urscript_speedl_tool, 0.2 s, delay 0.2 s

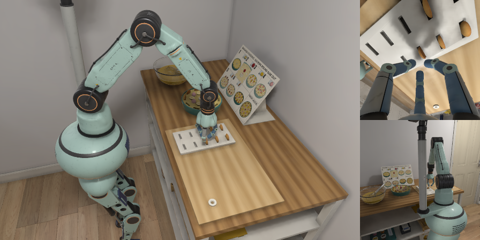R 116 843 904, 0 100 1, 71 1 -70, 21, tips 0 -19 147, 16 10 147, -16 9 146. Base. Camera 921, 0 63 77, 100 0 0

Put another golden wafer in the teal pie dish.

speedl(in_tool([0.027, -0.011, 0.039, -0.03, 0.02, 0.00]), a=5)
rq_move(206)
set_thumb([0.000, -0.016, 0.002])
set_index([0.016, 0.005, 0.000])
set_middle([-0.017, 0.010, 0.000])
set_base([0.000, 0.000, 0.00])
